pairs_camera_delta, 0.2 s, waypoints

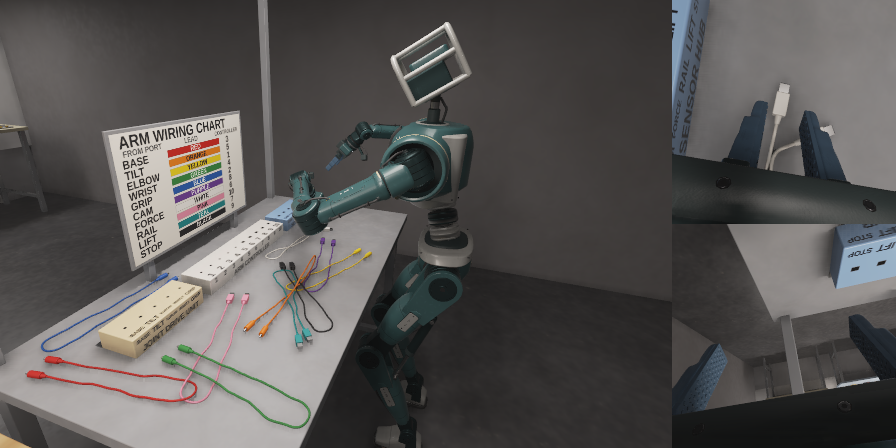R -13 -269 1652, -63 61 47, -31 36 -88, 110. L -77 -47 1467, 24 52 82, 90 20 -39, 30. Base. Camera 598, 3 -92 -39

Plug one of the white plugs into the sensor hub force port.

L: position x=+1 y=+4 z=+4 rotation rx=+0.1 ry=+0.2 rz=-0.2 | base forward=+0 left=+0 turn_left=+0.0
